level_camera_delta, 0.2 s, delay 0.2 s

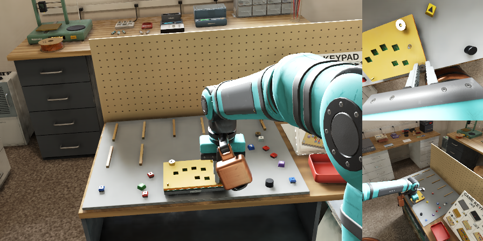R 70 625 800, -1 100 0, 100 1 -2, 17. Base. Camera 1412, -3 49 87, 100 6 0

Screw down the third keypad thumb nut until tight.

R501500500499588500497 B500500500
